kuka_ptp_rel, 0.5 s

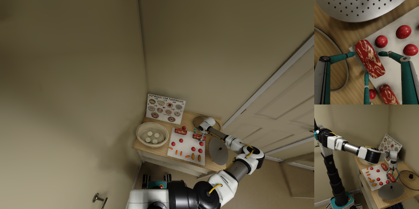R joints 74 65 -105 95 79 -62 -72, 519 -453 38, 0 0 -100, -26 97 0, 88, tips 0 -50 200, 44 25 200, -44 25 199. Torso joints 537. Base. Camera 50 -12 1195, 61 1 -79, 0 -100 -1

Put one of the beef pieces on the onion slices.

PTP_REL {A1 -0.02, A2 -0.03, A3 0.02, A4 -0.06, A5 0.02, A6 0.00, A7 -0.03}
GRIP(58.1)
SET_thumb({thumb_x 0.0, thumb_y 20.2, thumb_z 0.0})
SET_index({index_x -4.1, index_y -2.0, index_z 0.2})
SET_middle({middle_x 16.4, middle_y -9.4, middle_z 0.0})
